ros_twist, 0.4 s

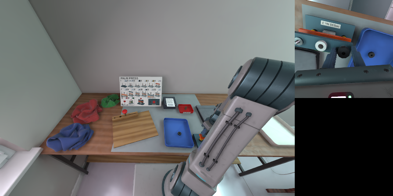R 345 -247 936, 0 0 -100, -28 96 0, 36. Base. Head 0 42. Camera 7 150 1553, 74 0 -67, 0 -100 0

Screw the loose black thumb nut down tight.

twist: {linear: {x: 0.000, y: 0.000, z: 0.000}, angular: {x: -0.01, y: 0.00, z: 1.95}}
gripper: {position: 0.036}
cmd_vel: {linear: {x: 0.000, y: 0.000}, angular: {z: 0.000}}
head: {pan: 0.00, tilt: 0.00}
